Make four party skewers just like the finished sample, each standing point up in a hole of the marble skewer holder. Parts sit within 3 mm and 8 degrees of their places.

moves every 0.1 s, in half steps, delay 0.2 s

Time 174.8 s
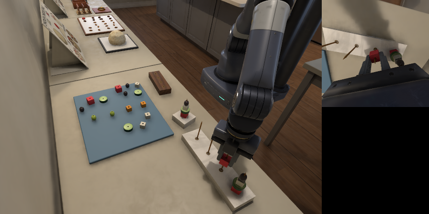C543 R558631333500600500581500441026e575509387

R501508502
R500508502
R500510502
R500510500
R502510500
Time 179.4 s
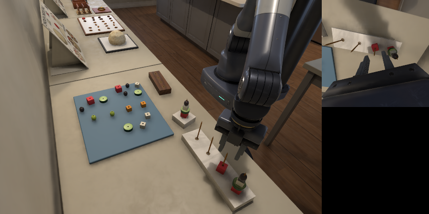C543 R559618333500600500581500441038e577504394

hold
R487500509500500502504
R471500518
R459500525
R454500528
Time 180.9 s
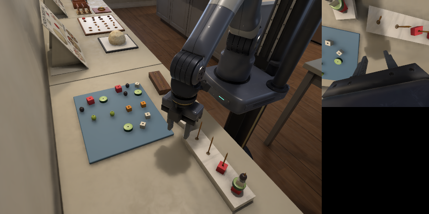C543 R517623357501600500581499441052e557505402

R418514550
R418514548
R421514547
R421516545
R426516542
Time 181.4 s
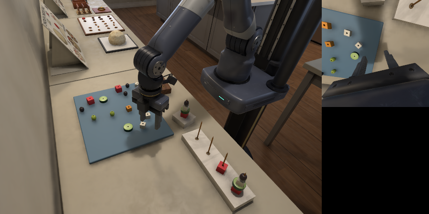C543 R494627370501600500581499441052e544510407

R433518539
R447532530
R462546522
R478552513
R493552504
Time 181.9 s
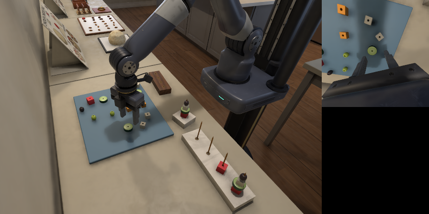C543 R479637378501600500581499441052e532519409

R500544502
R502532500
R502518500
hold
hold
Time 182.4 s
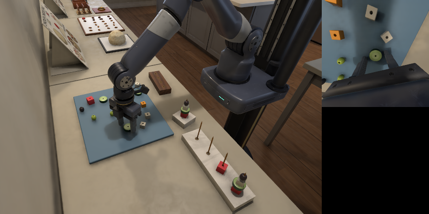C543 R479646378501600500581499441052e528525407

hold
R501498502
hold
R503498503
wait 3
R504502501
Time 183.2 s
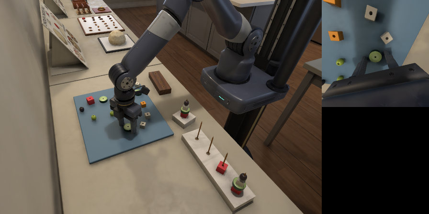C543 R479646378501600500581500441052e528525407

R506504501
R505504503
hold
hold
R503500503500500500497
hold
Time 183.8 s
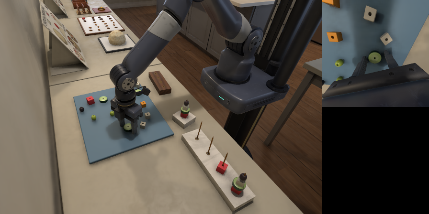C543 R479647378500600500581500441052e528525407

R501500502500500500497
hold
R500500502500502500497
hold
R502500500500500500497
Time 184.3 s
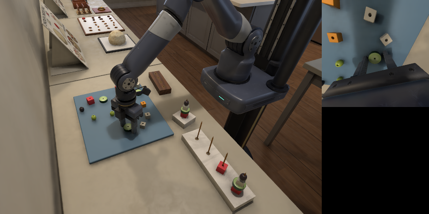C543 R480647378500600500581500441044e528525407

hold
R502500500500500500497
hold
R501500502500500500497
hold
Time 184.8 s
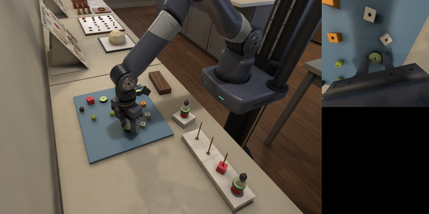C543 R480647378500600500580500440038e528525407

R500500502500500500497
hold
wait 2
R502484500
R502468500
R504454499
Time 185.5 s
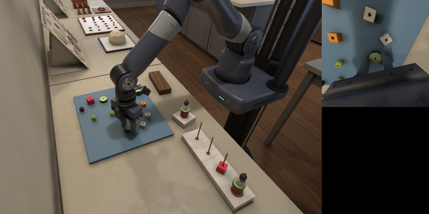C543 R480644378500600500580500440035e529524407

R509446496
R528450486
R547458476
R561466470
R570472466
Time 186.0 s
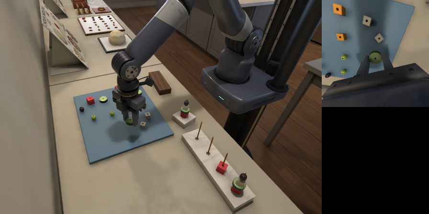C543 R485633375500600500580500441035e536515408

R577474463
R578474459
R580474458
R580476458
R582474458
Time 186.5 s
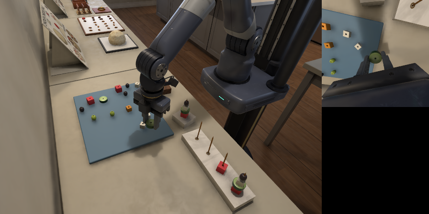C543 R506626364500600500580500440035e550508405

R585474457
R585474455
R583474454
R581474456
R581476456
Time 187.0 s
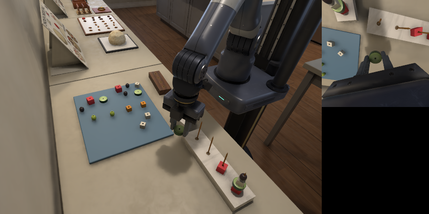C543 R529619351500600500580500440035e563502402

R576478459
R571480462
R566484467
R559492469
R552500474
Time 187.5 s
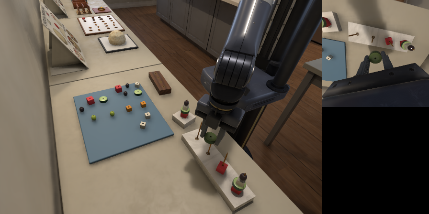C543 R549614340500600500580500440035e574501399

R545510476
R526520486
R509528496
R500520502
hold
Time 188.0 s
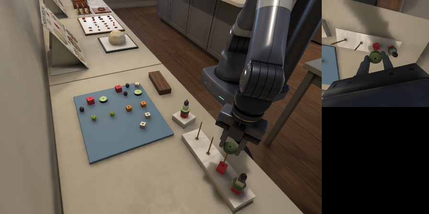C543 R558618334500600500580500440035e577503394

hold
hold
hold
R498498501
hold
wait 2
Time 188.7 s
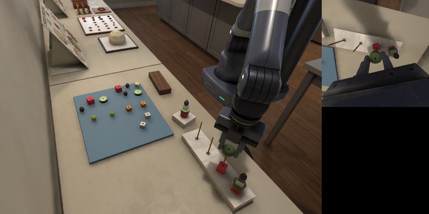C543 R558619334500600500580500440035e576503394

hold
R498500500
hold
R500502502
R499502504
R499504504
R500504502
R502506500
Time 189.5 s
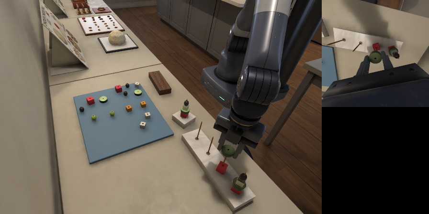C543 R558619334500600500580500440035e576504393

R502506500
R500498502
R499498504
hold
hold
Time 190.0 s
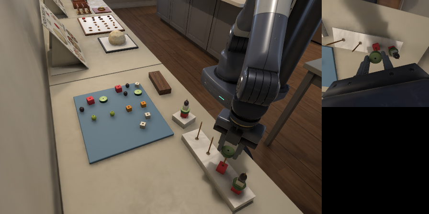C543 R558620334500600500580500440035e576504393

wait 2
R500498502
R500496502
R502496500
hold
R502498500
hold
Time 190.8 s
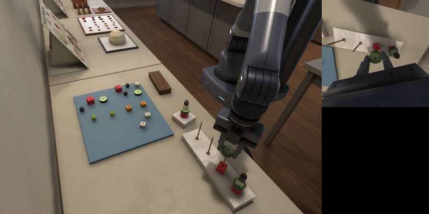C543 R558620334500600500580500440035e576504393

R501500502
hold
hold
R500498502
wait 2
R501498502
R501500502
R501502502
R500504502
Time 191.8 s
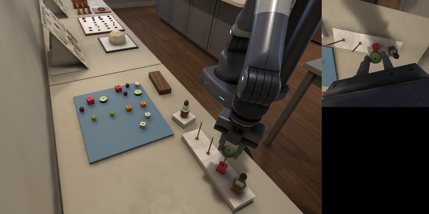C543 R558620334500600500580500440035e576504393

R500504502
R500504502
R501504502
R501504502
R501504502
